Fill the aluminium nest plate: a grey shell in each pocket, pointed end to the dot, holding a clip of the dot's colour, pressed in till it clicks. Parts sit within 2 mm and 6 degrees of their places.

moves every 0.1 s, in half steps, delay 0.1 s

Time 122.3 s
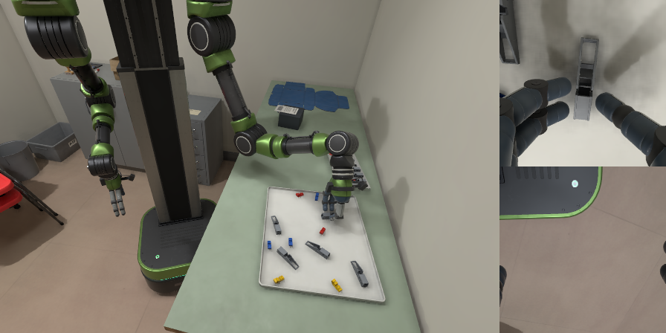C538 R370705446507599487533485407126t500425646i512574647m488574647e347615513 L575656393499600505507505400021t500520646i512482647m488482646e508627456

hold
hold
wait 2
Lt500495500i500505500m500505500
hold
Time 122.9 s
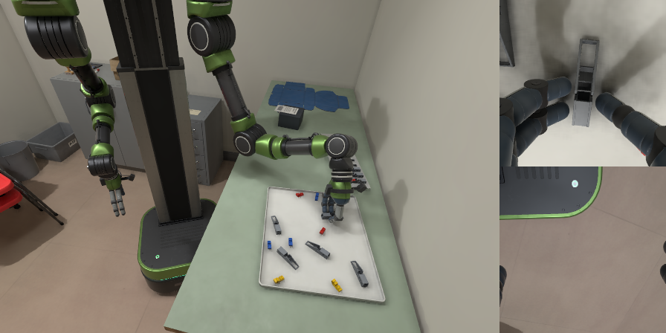C538 R370705446507599487533485407126t500425646i512574647m488574647e347615513 L575657393499600505507505400021t500520646i512482647m488482646e508627456

Lt500495500i500505500m500505500
Lt500495500i500506500m500505500
Lt500498499i500502499m500501499
Lt500495498i500504498m500503499
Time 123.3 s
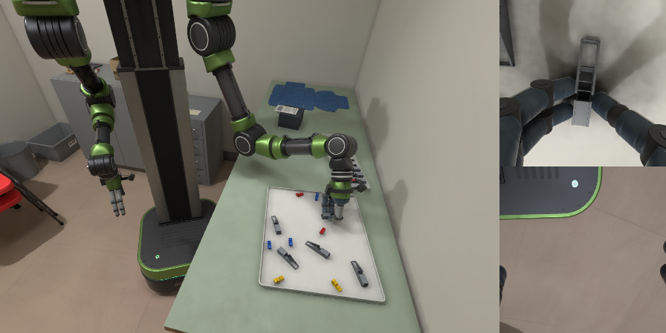C538 R370705446507599487533485407126t500425646i512574647m488574647e347615513 L575657393499600505507505400012t500515646i512487648m488486647e508627456

Lt500492496i500506497m500505497
Lt500491496i500507497m500507497
L499488503
L499470503m500507498
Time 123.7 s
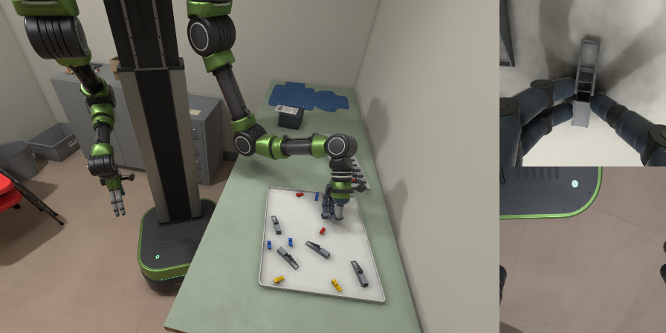C538 R370705446507599487533485407126t500425646i512574647m488574647e347615513 L575657393499600505507505400011t500514645i512487647m488486646e508627456

L506446519500510500500
L517428549500528500500
L529424583497548497500
L537434608489564489500
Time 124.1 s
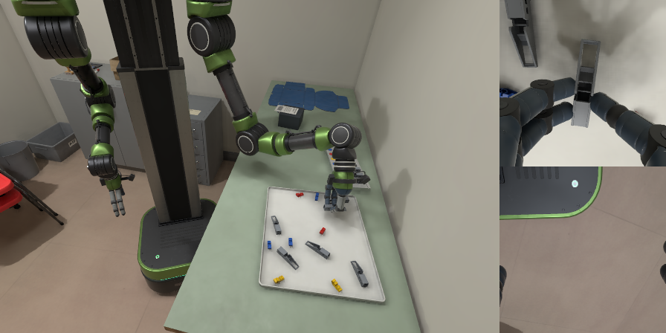C538 R370705446507599487533485407126t500425646i512574647m488574647e347615513 L576649397500600505498505400011t500514645i512487647m488486646e510626456

L542448625480566474500
L544462634470560456500
L543470636470552439500
L539478633480548426500
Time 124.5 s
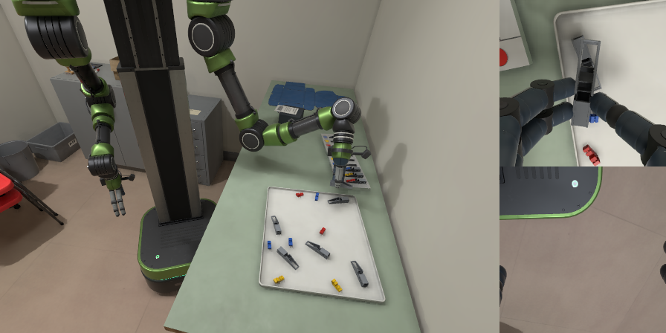C538 R370705446507599487533485407126t500425646i512574647m488574647e347615513 L584640418517598490463497407010t500514645i512487647m488486646e512628465

L534482622498546418500
L531488609518544414500
L526494593538546415500
L522496578553546419500
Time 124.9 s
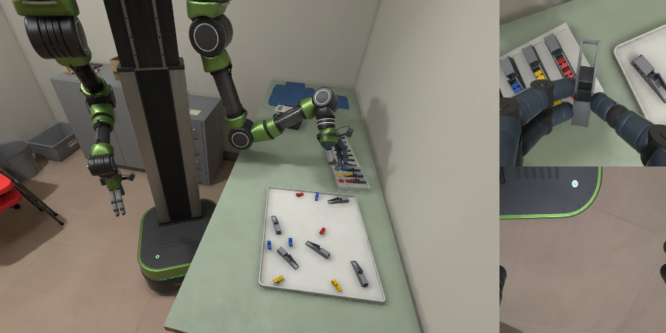C538 R370705446507599487533485407126t500425646i512574647m488574647e347615513 L591637438556580479442519421010t500514645i512487647m488486646e500634477

L519498566565548427500
L518498558575550436500
L517500551581552446500
L516500548587554454500
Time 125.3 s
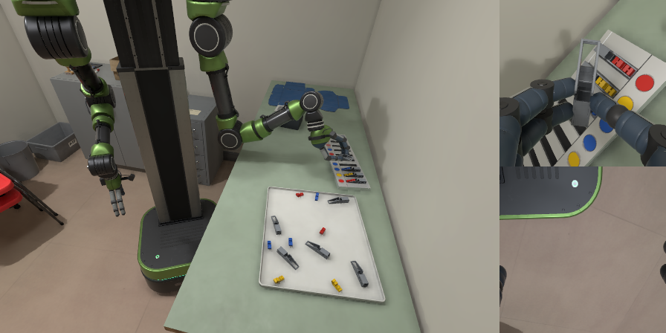C538 R370705446507599487533485407126t500425646i512574647m488574647e347615513 L596637450580558485442568455010t500514645i512487647m488486646e489636479

L515502546592556465500
L514500544594556475500
L517500545596554485500
L517498545595554494500
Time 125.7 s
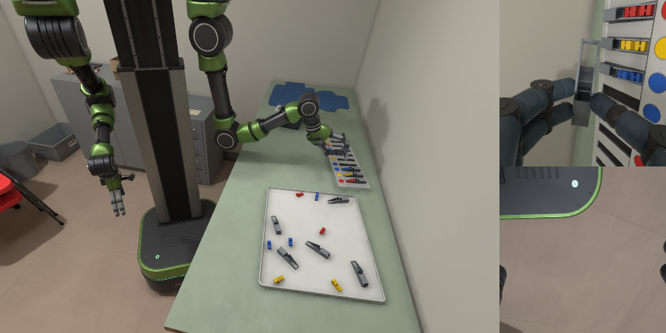C538 R370705446507599487533485407126t500425646i512574647m488574647e347615513 L598637458586549485453587515010t500514645i512487647m488486646e486637479

L520498548596554507500
L523498553595552518500
L526500561591550531500
L532502569588548543500
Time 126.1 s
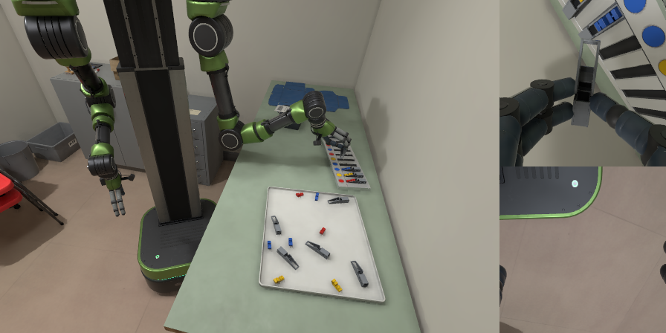C538 R370705446507599487533485407126t500425646i512574647m488574647e347615513 L602637466579560488465561571010t500514645i512487647m488486646e490636478

L538504584577548554500
L544506599563546567500
L549512612545544574500
L552520622524544581500
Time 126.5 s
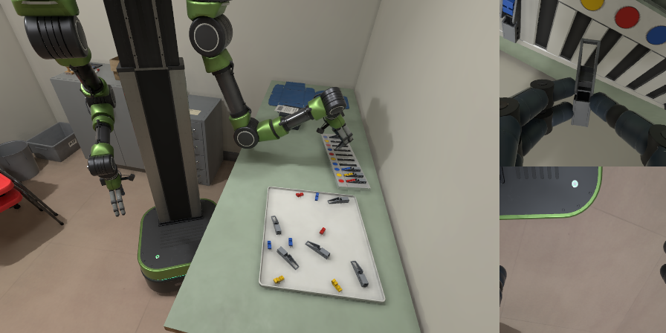C538 R370705446507599487533485407126t500425646i512574647m488574647e347615513 L608639481553585500477514596010t500514645i512487647m488486646e505632476

L549528620508542575500
L544536614497542560500
L531542589494534537500
L519542559
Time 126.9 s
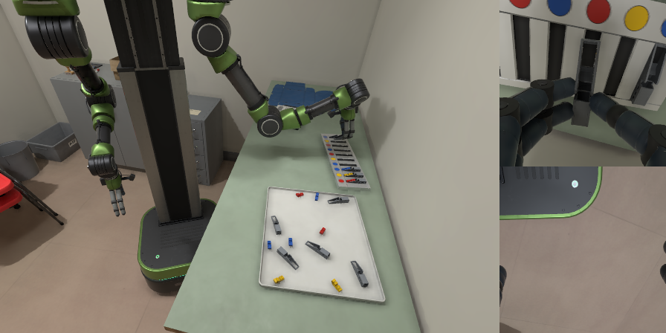C538 R370705446507599487533485407126t500425646i512574647m488574647e347615513 L616645501514599496499504600010t500514645i512487647m488486646e526621482

L508532529498510505500
L502518510
hold
hold
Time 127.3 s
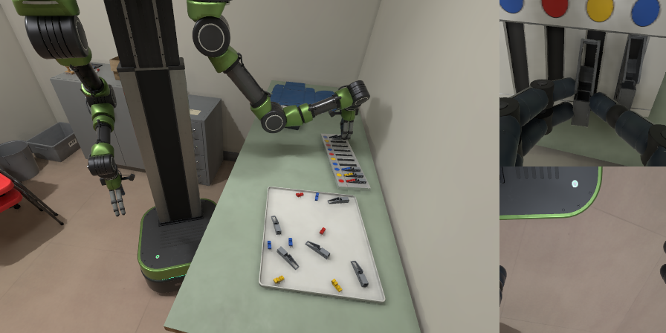C538 R370705446507599487533485407126t500425646i512574647m488574647e347615513 L617650506508599494505506600010t500514645i512487647m488486646e530619486

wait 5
L499498498
hold
hold
L497502503500496500500t500493498i500508497m500508497
L497504508500494500500
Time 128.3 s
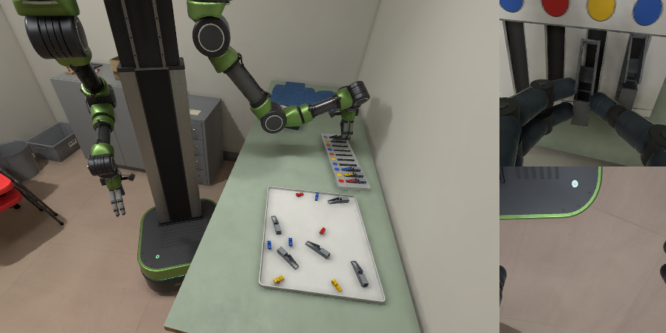C538 R370705446507599487533485407126t500425646i512574647m488574647e347615513 L618650506509599494505505600010t500514645i512487647m488486646e529619486

L498508510
L498510505
L497514503
L498516501
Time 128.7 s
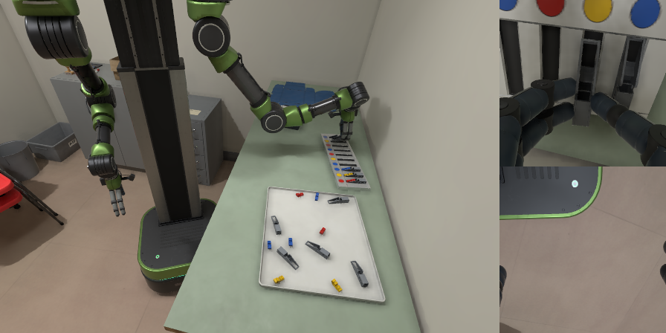C538 R370705446507599487533485407126t500425646i512574647m488574647e347615513 L617651507509599494503506600011t500515645i512487646m488487646e529619486

L496514500
L496510500
L493506499500500504500
L494504501501500506500
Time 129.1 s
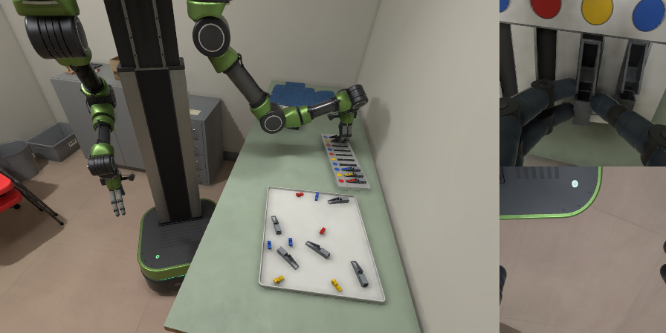C538 R370705446507599487533485407126t500425646i512574647m488574647e347615513 L617654508509599494503505600011t500515645i512488646m488487646e529619486

L496502500501500508500i500506498m500507497
L499500498501500508500
L499500498501500506500
hold
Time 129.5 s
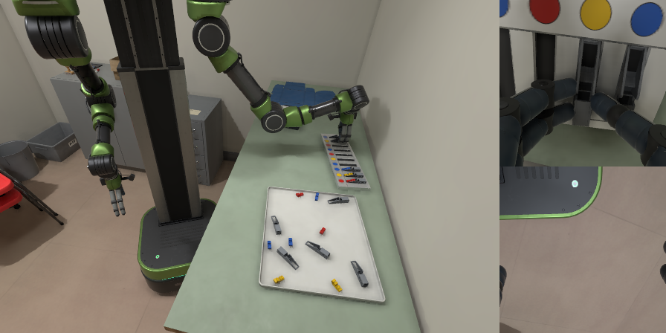C538 R370705446507599487533485407126t500425646i512574647m488574647e347615513 L617655508505600495502505600011t500515645i512487646m488487646e530618486

hold
hold
Lt500496499i500503499m500503499
Lt500499500i500501500m500500501
Lt500502500i500498500m500499500
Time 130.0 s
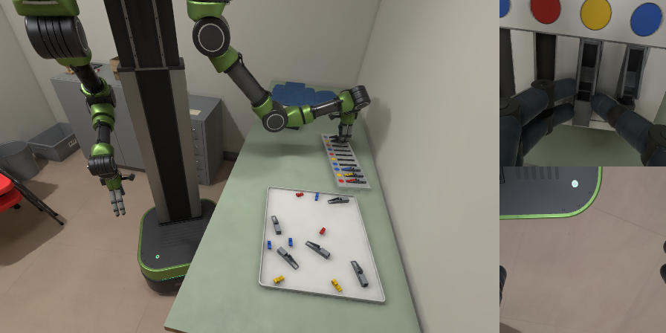C538 R370705446507599487533485407126t500425646i512574647m488574647e347615513 L617655508503600495502505600011t500515646i512487646m488487646e531618486

Lt500503500i500497500m500498500
Lt500504500i500497499m500497499
hold
L498500501t500503500i500498500
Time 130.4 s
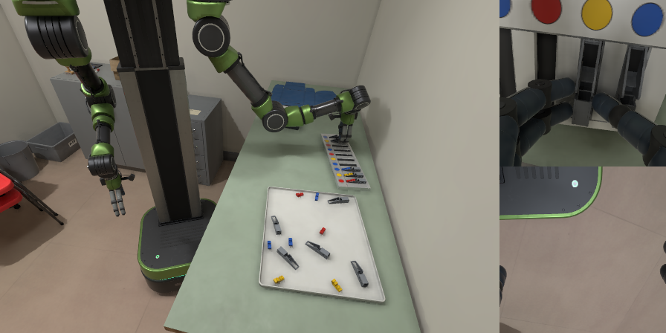C538 R370705446507599487533485407126t500425646i512574647m488574647e347615513 L617655507503600495502505600015t500517645i512485646m488484646e531618486

Lt500503500
L498490501
L498472501t500503501
L489450483500504500500i500499500
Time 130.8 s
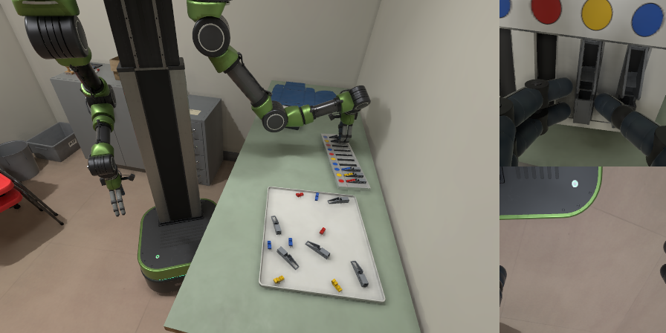C538 R370705446507599487533485407126t500425646i512574647m488574647e347615513 L617655507503600495502505600019t500519645i512483646m488483646e531618486

L467432453500510500500t500500501
L444430419502522495500t500499500
L425438395504532490500
L412454381507540486500
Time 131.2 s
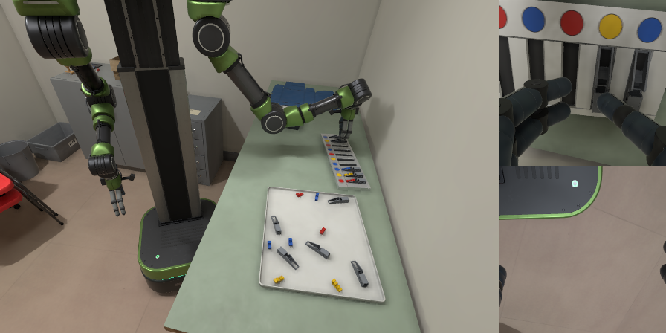C538 R370705446507599486533485407126t500425646i512574647m488574647e347615513 L613645501504600495508505600021t500520646i512482646m488483646e529620484

L407466372507544486500m500499501
L406474370508544488500
L406480370506544489500
L408484370505544491500
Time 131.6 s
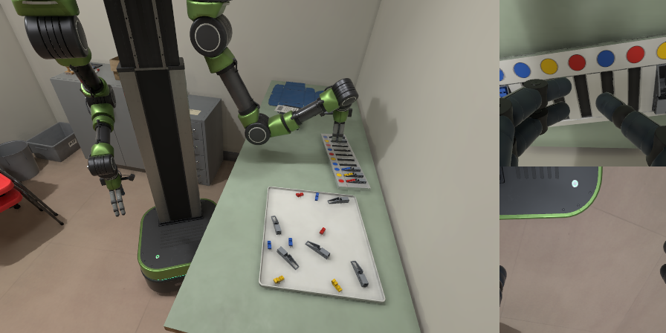C538 R370705446507599487533485407126t500425646i512574647m488574647e347615513 L598638481511599498531499595021t500520646i512482646m488482647e514628476

L406488370504546494500
L408492370503546497500
L408494370501546497500
L408498370502546499500
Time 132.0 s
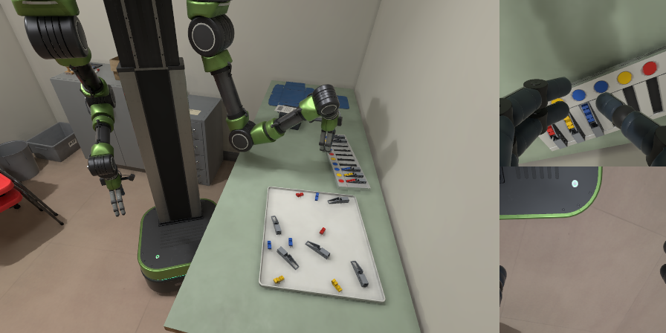C538 R370705446507599487533485407126t500425646i512574647m488574647e347615513 L583636459515599497555494584021t500520646i512482646m488482647e500633471

L408500370500548500500
L408502370501548502500
L408506370501548502500
L408508370500546504500
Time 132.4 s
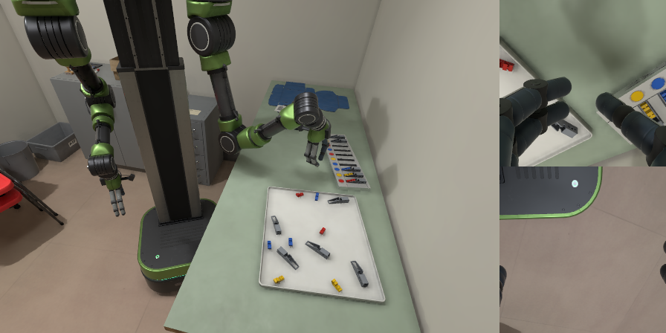C538 R370705446507599487533485407126t500425646i512574647m488574647e347615513 L568636436515599495575492566021t500520646i512482646m488482647e491635468

L408512370501544506500
L410516369501544508500
L410520369502542510500
L410526371503540512500
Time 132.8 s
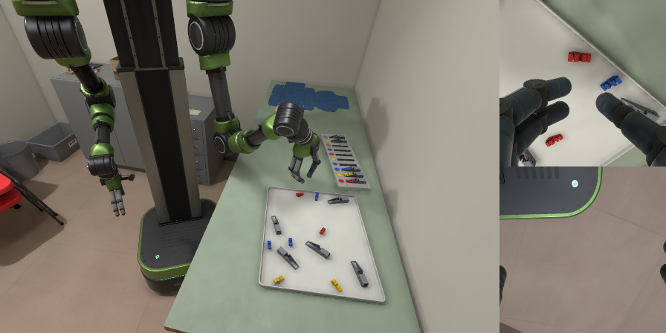C538 R370705446507599487533485407126t500425646i512574647m488574647e347615513 L552638414511599493590494544021t500520646i512482646m488482647e487635464

L412530370504536514500
L415538377506532515500
L425544389508524514500
L442548414508516514500
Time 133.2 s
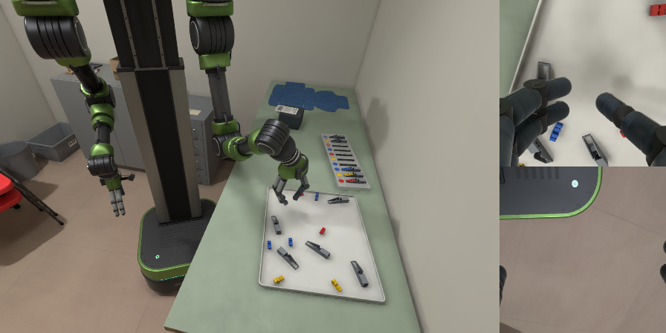C538 R370705446507599487533485407126t500425646i512574647m488574647e347615513 L538643393502600494597499523021t500520646i512482646m488482647e486633457

L461544445507508510500
L480534469503504507500
hold
L497506497501500502500
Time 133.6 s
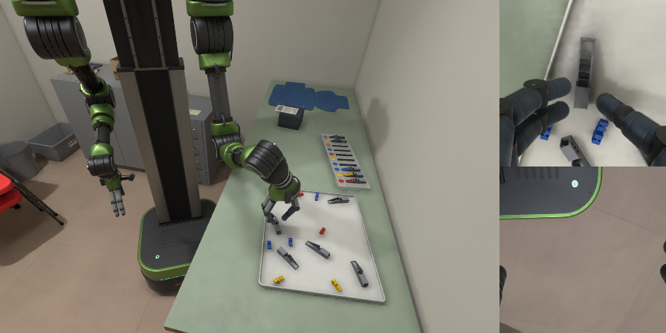C538 R370705446507599487533485407126t500425646i512574647m488574647e347615513 L530650381496600499599504516021t500520646i512482646m488482647e486631451

hold
hold
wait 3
L502500504
hold
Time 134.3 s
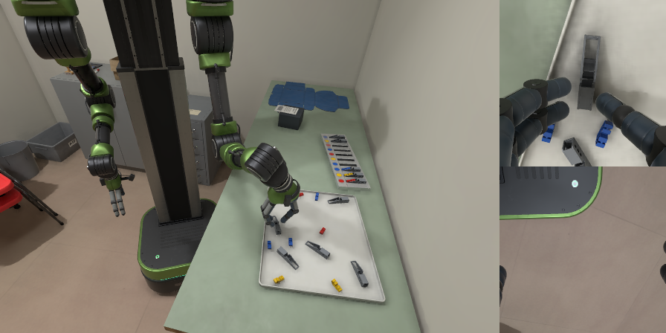C538 R370705446507599487533485407126t500425646i512574647m488574647e347615513 L529651381495600500599505516021t500520646i512482646m488482647e486631450

hold
hold
L501506502498500501500
L501512502
L501522502
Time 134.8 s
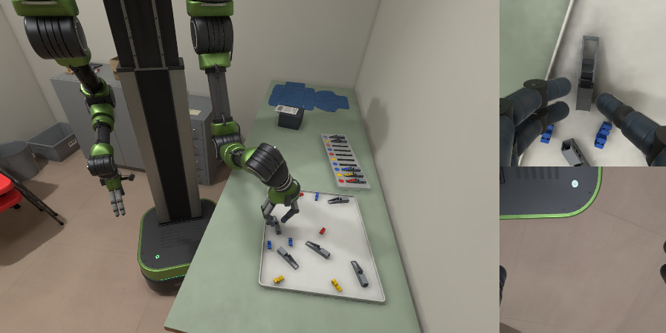C538 R370705446507599487533485407126t500425646i512574647m488574647e347615513 L530652381495600500599505516021t500520646i512482646m488482647e486631451

L499526503
L499526503
L499520503
L501512502
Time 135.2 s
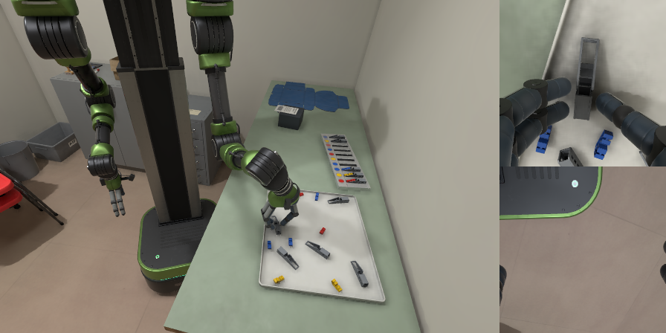C538 R370705446507599487533485407126t500425646i512574647m488574647e347615513 L530656381495600499598506516021t500520646i512482646m488482647e485632452

hold
hold
L498500501
hold
hold
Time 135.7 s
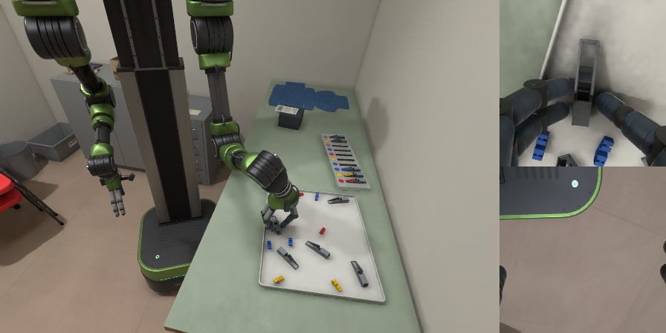C538 R370705446507599487533485407126t500425646i512574647m488574647e347615513 L530657381495600499598506516021t500520646i512482646m488482647e485632453

hold
Lt500495500i500504500m500505500
Lm500506500
Lt500495500i500504500m500506500
Lt500494500i500505500m500506500
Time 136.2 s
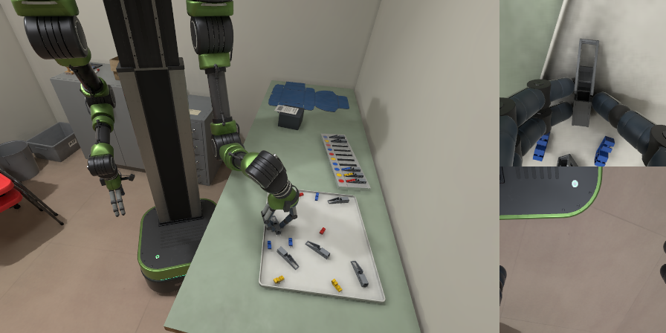C538 R370705446507599487533485407126t500425646i512574647m488574647e347615513 L530658381495600499598505516014t500516646i512485646m488486647e485632453

L501494502t500499499i500505500m500501499
L501480502t500496498i500502499m500503498
L503460507499498498500t500493497i500504498m500506497
L522438532493494494500t500490496i500505497m500508497
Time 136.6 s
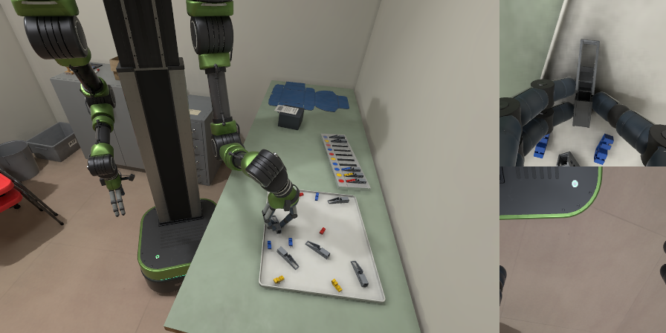C538 R370705446507599487533485407126t500425646i512574647m488574647e347615513 L530656381495600499598505516012t500515646i512486647m488487647e485632453

L545426566489488489500
L570430598487480486500i500506498
L582442617489472485500i500506498
L591456627492466486500
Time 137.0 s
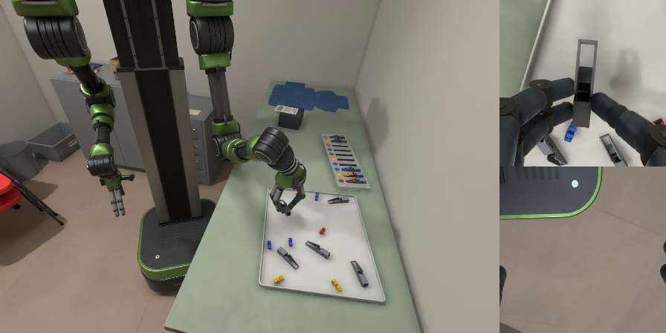C538 R370705446507599487533485407126t500425646i512574647m488574647e347615513 L538644392501600493597501524011t500514645i512486646m488487647e486633456

L594466630493460488500
L595472631496456491500
L595478631497454493500
L597484632497454493500
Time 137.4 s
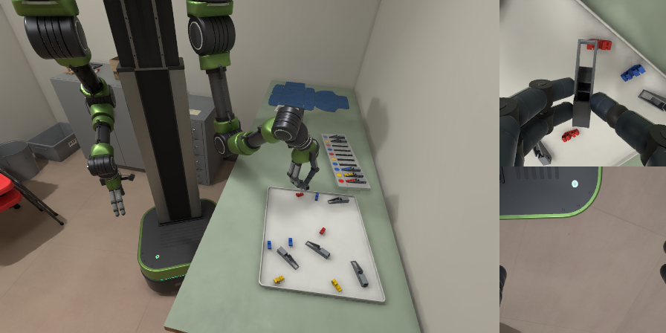C538 R370705446507599487533485407126t500425646i512574647m488574647e347615513 L554639413509599489589497546011t500514645i512486646m488487647e488635464

L597488632498452494500
L599490632498452496500
L599494632498450496500
L599498632499450498500
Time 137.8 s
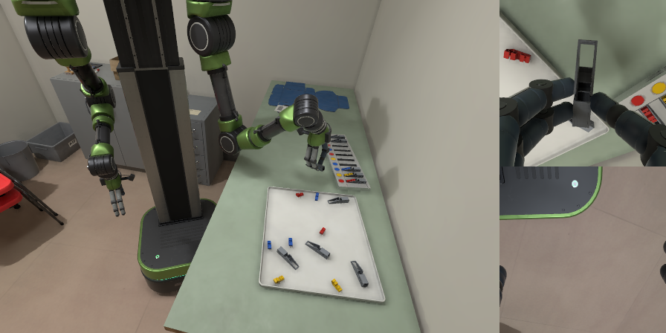C538 R370705446507599487533485407126t500425646i512574647m488574647e347615513 L571637436514599491573496568011t500514645i512486646m488487647e493635468

L599500632498450501500
L599504632497452503500
L599506632497452503500
L599512632496452506500
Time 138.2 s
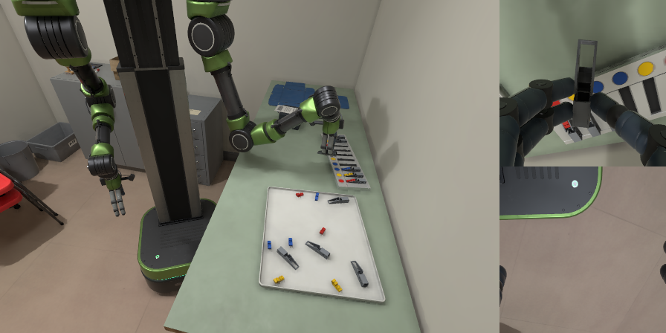C538 R370705446507599487533485407126t500425646i512574647m488574647e347615513 L587637458515599493551498586011t500514645i512486646m488487647e502632470

L599516632497452508500
L598522630496452510500
L596528629494452511500
L587538617495458509500
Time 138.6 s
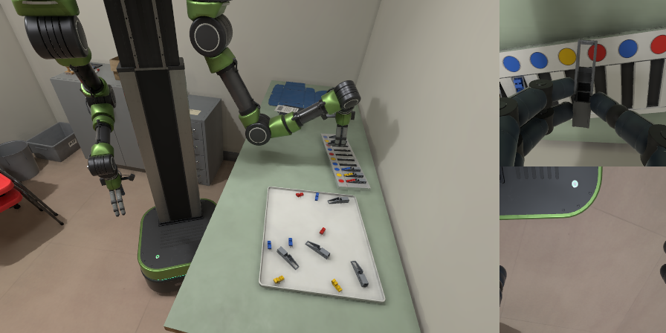C538 R370705446507599487533485407126t500425646i512574647m488574647e347615513 L604640480511599494525503597011t500514645i512486646m488487647e516627475

L575544601496466506500
L551544570499478503500
L531538541
L514526518
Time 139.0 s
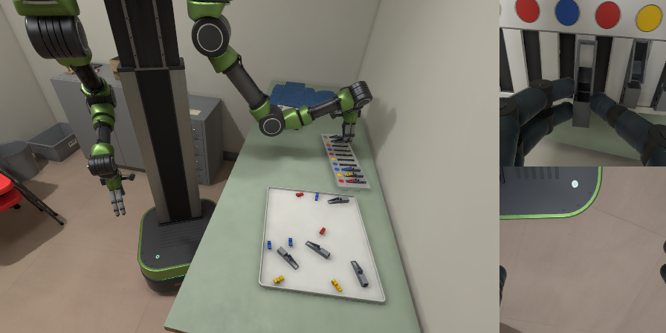C538 R370705446507599487533485407126t500425646i512574647m488574647e347615513 L616647496508599493506506600011t500514645i512486646m488487647e528620482

hold
L500504500
hold
hold
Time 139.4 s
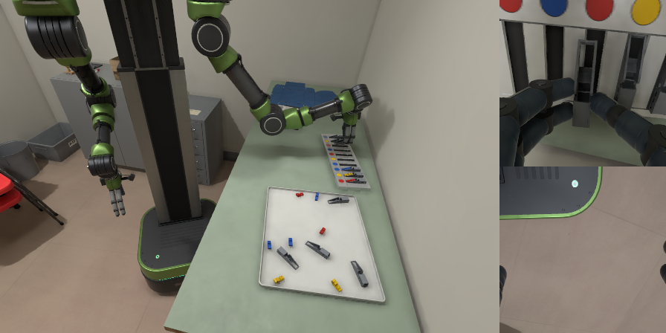C538 R370705446507599487533485407126t500425646i512574647m488574647e347615513 L617650498509599494506506600011t500514645i512486646m488487647e529619483

Lt500492497i500507497
hold
hold
L497498499
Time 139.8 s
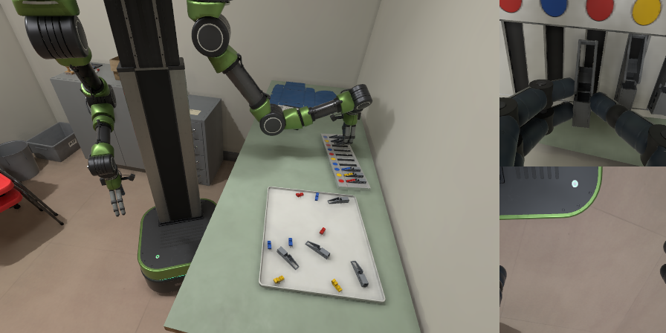C538 R370705446507599487533485407126t500425646i512574647m488574647e347615513 L617650497509599494506506600010t500514645i512486646m488487647e529619482

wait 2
L495500504502500499500
L494504507506500499500
L495508509
L497510503
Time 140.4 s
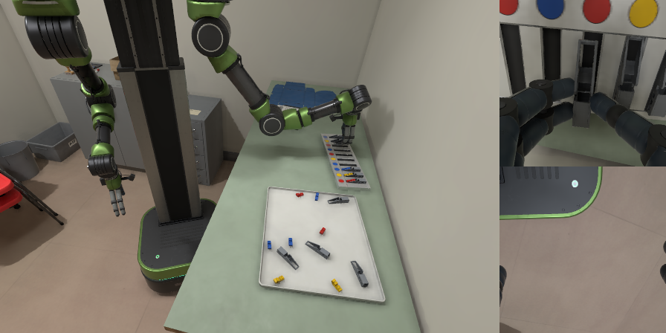C538 R370705446507599487533485407126t500425646i512574647m488574647e347615513 L617651498509599496506504600010t500514645i512486646m488487647e528620482

L497514503
L498514501
L496514500
L496510500501500502500
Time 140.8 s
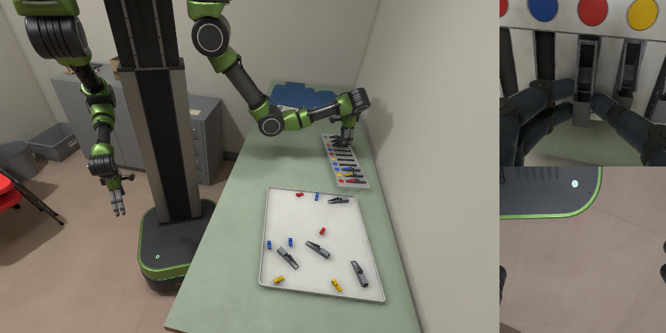C538 R370705446507599487533485407126t500425646i512574647m488574647e347615513 L616653499509600497506503600010t500514645i512486646m488487647e527620482

L494506501500500504500
L494504501501500506500
L496502500501500508500
L497500499501500508500
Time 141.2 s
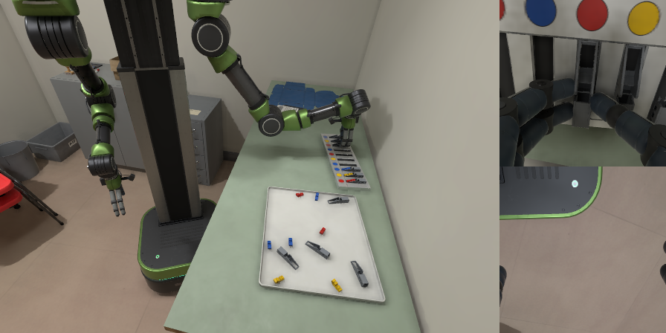C538 R370705446507599487533485407126t500425646i512574647m488574647e347615513 L616655499507600497506503600010t500514645i512487646m488487647e528620482

L497500499501500506500
hold
hold
hold
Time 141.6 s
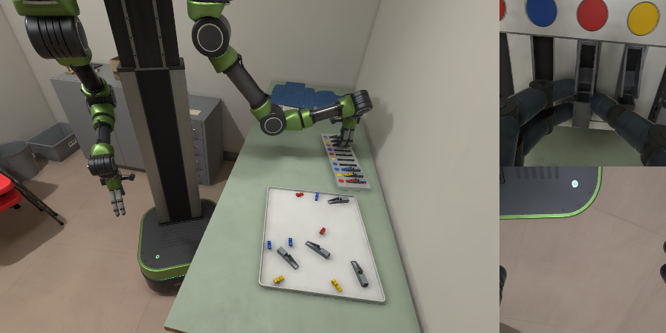C538 R370705446507599487533485407126t500425646i512574647m488574647e347615513 L616655499503600497506503600011t500514645i512486646m488487647e529619482

Lt500496499i500503499m500504499
Lt500499500i500501500m500501500
Lt500502500i500498500m500498500
Lt500503500i500497500m500497500
Lt500503500i500497500m500497500
hold
Lt500502500i500500499
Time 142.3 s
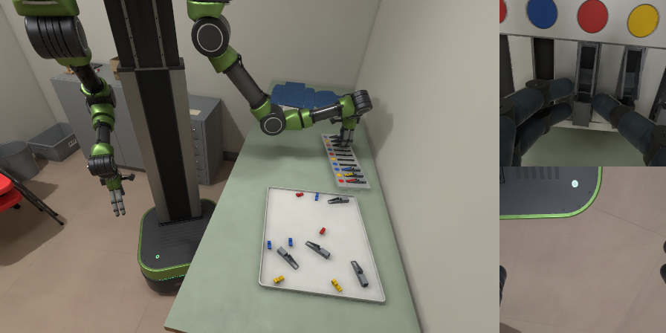C538 R370705446507599487533485407126t500425646i512574647m488574647e347615513 L616655499503600497506503600016t500517645i512483646m488484647e529619482

Lt500502500i500501500
L500488500
L498470501t500502500
L488448481501500493500t500501500i500499500m500499499
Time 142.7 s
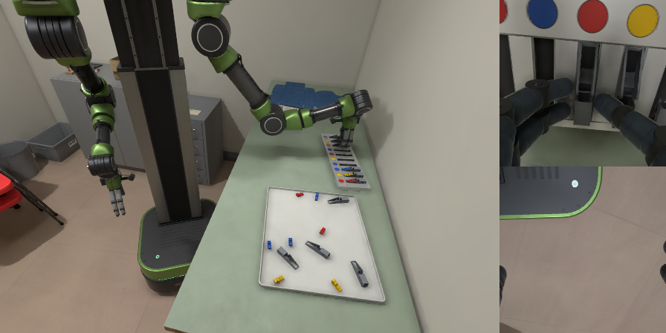C538 R370705446507599487533485407126t500425646i512574647m488574647e347615513 L616654499503600497506503600018t500519645i512484646m488483647e529619482

L467432447506498482500
L443432411507494466500
L425442384508492451500i500499500m500499500
L415456371504488442500
